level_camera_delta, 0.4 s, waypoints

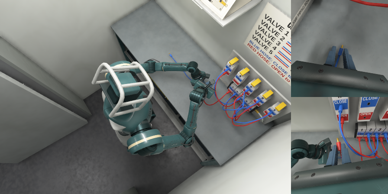R 255 1140 478, 51 63 59, 76 -1 -65, 11. L 250 1345 534, 42 81 -40, -69 -1 -72, 21. Base. Camera 1393, -12 93 34, 99 12 0

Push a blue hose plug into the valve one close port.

R572483472495525507489 L501500499500500500500 B500500500
